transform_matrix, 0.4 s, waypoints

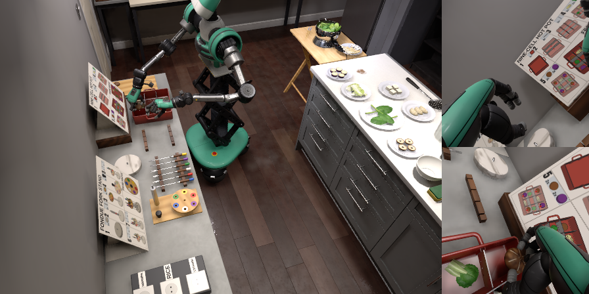R 576 91 95, -10 -5 -99, 86 49 -11, 24, tips 17 20 106, 17 73 108, 6 45 65, -10 41 58, -22 41 52. L 541 348 234, 67 0 -74, -70 34 -63, 31, tips 15 -24 124, 23 -70 125, 6 -70 125, -10 -40 66, -22 -38 59. Base. Camera 768 1719 1435, -29 -61 -74, -90 43 0
right matrix: -0.495 0.863 -0.099 0.576 0.869 0.492 -0.054 0.091 0.002 -0.113 -0.994 0.095; gripper: 0.024; thumb: 0.017 0.020 0.106; index: 0.017 0.073 0.108; middle: 0.006 0.045 0.065; ring: -0.010 0.041 0.058; little: -0.022 0.041 0.052
left matrix: -0.251 -0.699 0.669 0.541 -0.940 0.341 0.004 0.348 -0.231 -0.628 -0.743 0.234; gripper: 0.031; thumb: 0.015 -0.024 0.124; index: 0.023 -0.070 0.125; middle: 0.006 -0.070 0.125; ring: -0.010 -0.040 0.066; little: -0.022 -0.038 0.059
base: 0.000 0.000 0.000

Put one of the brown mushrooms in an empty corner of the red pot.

right matrix: -0.495 0.863 -0.100 0.574 0.869 0.493 -0.054 0.092 0.003 -0.113 -0.994 0.061; gripper: 0.009; thumb: 0.016 0.024 0.106; index: 0.017 0.069 0.106; ring: -0.010 0.042 0.057; little: -0.021 0.041 0.053
left matrix: -0.251 -0.699 0.669 0.541 -0.940 0.341 0.005 0.348 -0.232 -0.628 -0.743 0.234; middle: 0.006 -0.069 0.125; little: -0.021 -0.038 0.059
